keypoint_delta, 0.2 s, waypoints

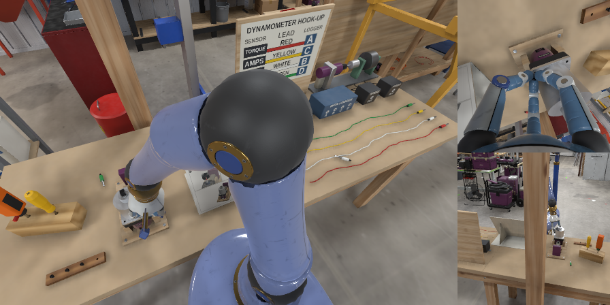R -241 606 279, -27 96 11, -89 -29 34, 5, tips 0 -10 146, 8 6 147, -10 6 146. Base. Camera 732, 0 77 64, 100 0 0

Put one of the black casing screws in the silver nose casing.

R498500501496499502505502498t500503498i494497497m506496497 B500500500
